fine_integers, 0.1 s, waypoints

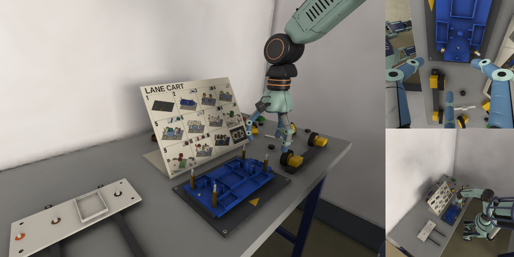R 323 -150 120, -1 1 -100, 67 -74 -2, 98, tips 0 -63 147, 48 27 147, -47 27 147. Base. Camera 282 426 360, 44 -82 -37, -88 -47 0
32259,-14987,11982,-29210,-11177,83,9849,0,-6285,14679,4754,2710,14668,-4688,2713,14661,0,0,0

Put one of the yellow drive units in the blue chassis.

30184,-17874,11947,-28125,-13950,232,8648,0,-5741,14687,4047,2286,14676,-4002,2283,14668,2,2,0
